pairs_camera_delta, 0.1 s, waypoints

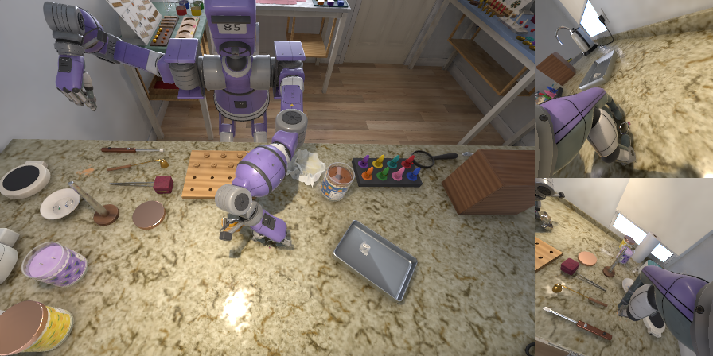R -530 -219 726, -4 58 81, -7 81 -58, 0, tips 13 42 124, 17 51 125, 6 45 63, -10 43 56. L 9 197 717, -4 58 81, -98 -20 9, 19, tips 17 -23 106, 17 -71 107, 6 -44 74, -10 -40 66. Base. Camera 694, 4 -58 -82

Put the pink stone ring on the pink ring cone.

R: position x=+0 y=+1 z=+0 thumb thumb_x=+3 thumb_y=+13 thumb_z=-5 index index_x=+2 index_y=-13 index_z=-5 middle middle_x=+0 middle_y=-1 middle_z=+1 ring ring_x=+0 ring_y=-1 ring_z=+1 | L: position x=+0 y=+1 z=+2 rotation rx=+0.0 ry=+0.3 rz=+0.3 grip=-7 thumb thumb_x=+1 thumb_y=-5 thumb_z=+0 index index_x=+1 index_y=+4 index_z=+1 middle middle_x=+0 middle_y=+0 middle_z=+0 ring ring_x=+0 ring_y=+0 ring_z=-1 | base forward=-1 left=+0 turn_left=+0.0
